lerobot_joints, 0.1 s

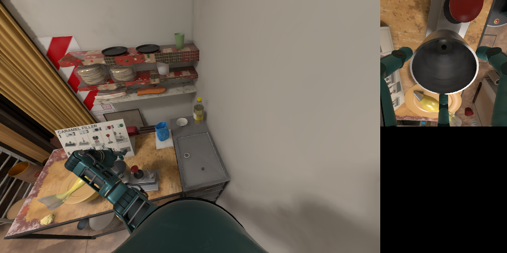R joints -59 38 73 -37 -93 -119, 402 412 1055, 0 0 -100, -99 16 0, 110, tips 0 -63 153, 56 32 152, -54 31 152. Torso joints 840. Base. Head 0 48. Camera 108 -1 1733, 67 0 -74, 0 -100 0
{"j1.pos": -59.1, "j2.pos": 37.8, "j3.pos": 73.0, "j4.pos": -36.8, "j5.pos": -93.1, "j6.pos": -119.4, "grip.pos": 75, "thumb_x.pos": 0.0, "thumb_y.pos": -62.9, "thumb_z.pos": 152.7, "index_x.pos": 56.0, "index_y.pos": 32.4, "index_z.pos": 152.3, "middle_x.pos": -54.2, "middle_y.pos": 31.3, "middle_z.pos": 152.5, "t1.pos": 839.6, "forward.pos": 0.0, "left.pos": 0.0, "turn_left.pos": 0.0, "pan.pos": 0.1, "tilt.pos": 48.0}

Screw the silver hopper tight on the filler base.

{"j1.pos": -59.3, "j2.pos": 38.5, "j3.pos": 71.5, "j4.pos": -37.8, "j5.pos": -94.6, "j6.pos": -116.0, "grip.pos": 64, "thumb_x.pos": 0.0, "thumb_y.pos": -58.7, "thumb_z.pos": 152.7, "index_x.pos": 50.6, "index_y.pos": 29.4, "index_z.pos": 152.8, "middle_x.pos": -49.9, "middle_y.pos": 28.9, "middle_z.pos": 153.0, "t1.pos": 839.6, "forward.pos": 0.0, "left.pos": 0.0, "turn_left.pos": 0.0, "pan.pos": 0.2, "tilt.pos": 48.0}
